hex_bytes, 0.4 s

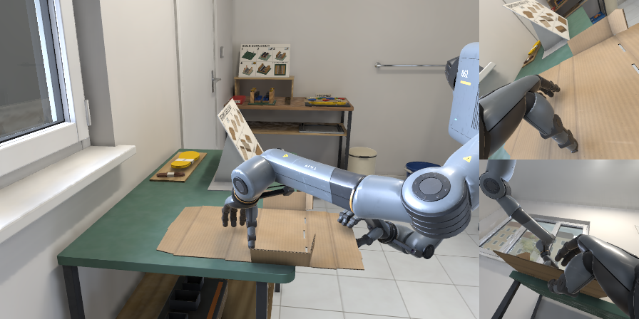R 297 487 914, -88 17 -45, -21 -98 3, 40, tips 17 18 123, 26 75 125, 6 75 124, -15 75 121. L 9 462 872, -1 100 4, 28 4 -96, 96, tips 17 13 122, 29 -106 123, 6 -107 125, -18 -107 121. Base. Camera 489, 0 29 96, 100 1 0

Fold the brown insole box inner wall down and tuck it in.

800800800800800800CA97FF8A38017F476D80080075F800813768801800800800800800800012800800800800800800800800800800800800800800800
